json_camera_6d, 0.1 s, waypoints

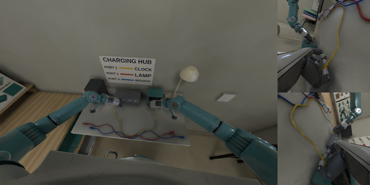R 115 98 702, 4 17 98, -100 -7 5, 1, tips 20 35 106, 18 58 108, 7 44 64. L -164 80 713, 5 17 98, -100 -7 6, 3, tips 18 -32 106, 28 -58 108, 6 -43 68. Base. Camera 632, 0 -64 -77
{"right": {"position": [0.115, 0.098, 0.702], "rotation": [-0.075, 0.983, -0.167, -0.996, -0.066, 0.054], "gripper": 0.001, "thumb": [0.020, 0.035, 0.106], "index": [0.018, 0.058, 0.108], "middle": [0.007, 0.044, 0.064]}, "left": {"position": [-0.164, 0.080, 0.713], "rotation": [-0.081, 0.983, -0.162, -0.995, -0.072, 0.063], "gripper": 0.003, "thumb": [0.018, -0.032, 0.106], "index": [0.028, -0.058, 0.108], "middle": [0.006, -0.043, 0.068]}, "base": [0.000, 0.000, 0.000]}

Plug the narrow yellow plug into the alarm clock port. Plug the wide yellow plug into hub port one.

{"right": {"position": [0.119, 0.092, 0.706], "rotation": [-0.092, 0.983, -0.161, -0.996, -0.089, 0.026], "gripper": 0.000, "thumb": [0.020, 0.048, 0.098], "index": [0.021, 0.045, 0.100], "middle": [0.007, 0.044, 0.064]}, "left": {"position": [-0.162, 0.075, 0.716], "rotation": [-0.090, 0.982, -0.165, -0.995, -0.080, 0.064], "gripper": 0.000, "thumb": [0.019, -0.047, 0.099], "index": [0.020, -0.047, 0.100], "middle": [0.006, -0.043, 0.065]}, "base": [0.000, 0.000, 0.000]}
